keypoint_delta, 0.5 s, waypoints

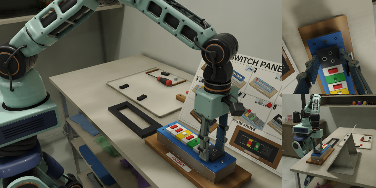R 171 458 578, 0 100 1, -83 1 -56, 49. Base. Camera 545, -2 44 90, 100 6 0

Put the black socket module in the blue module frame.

R500501500509501508492501496 B500500500
